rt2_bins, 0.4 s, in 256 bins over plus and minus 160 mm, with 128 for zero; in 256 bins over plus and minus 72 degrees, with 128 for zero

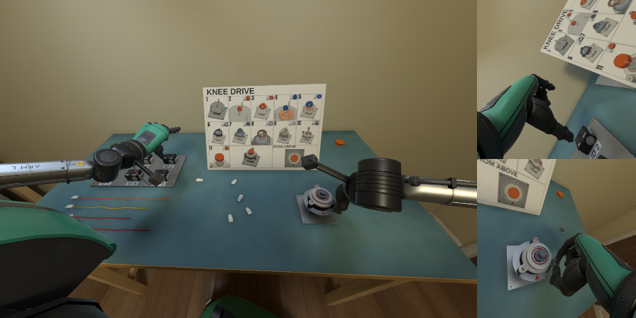R 442 -111 64, -1 0 -100, 95 -31 -1, 2, tips 15 34 106, 18 58 108, 7 44 64, -9 41 57, -21 41 52. L 459 435 132, 63 32 -70, -77 24 -59, 69, tips 15 12 123, 15 -101 125, 7 -43 75, -10 -40 66, -21 -39 60. Base. Head 22 36. Camera 135 32 452, 67 30 -68, 37 -93 -5

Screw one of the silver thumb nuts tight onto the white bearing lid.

0 127 128 128 128 127 105 255 128 128 128 128 128 128 128 128 128 127 129 127 128 128 128 128 128 128 128 128 128 70 128 128 128 128 128 128 128 128 128 128 128 128 128 128 128 128 128 128 128 128
